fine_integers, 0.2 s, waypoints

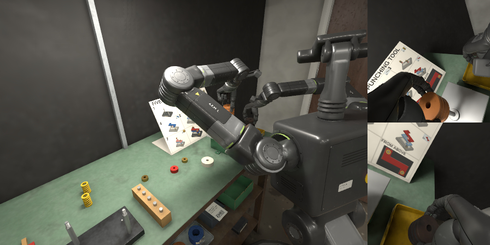R 513 -94 89, 1 0 -100, 99 13 1, 47, tips 14 14 124, 24 76 126, 6 76 125, -10 43 56, -22 42 51. L 444 95 227, 0 0 -100, -99 15 0, 47, tips 15 -15 125, 24 -77 126, 6 -77 126, -10 -43 56, -22 -42 51. Base. Camera -298 551 553, 87 -26 -42, -31 -95 -7
51295,-9424,8914,20712,23554,64,4682,1432,1409,12444,2369,7570,12567,643,7610,12525,-1032,4313,5582,-2186,4175,5121,44435,9457,22742,-20466,23807,70,4674,1500,-1525,12452,2389,-7687,12562,582,-7710,12555,-966,-4288,5611,-2165,-4156,5097,0,0,0

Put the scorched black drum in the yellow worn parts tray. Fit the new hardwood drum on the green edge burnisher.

51246,-9364,8941,20701,23552,49,3150,1532,3007,12243,2269,6774,12466,676,6918,12373,-1067,4272,5623,-2143,4169,5099,44390,9503,22769,-20464,23805,75,3124,1538,-3049,12243,2275,-6988,12463,600,-6908,12350,-976,-4311,5597,-2115,-4120,5118,-2,-6,0
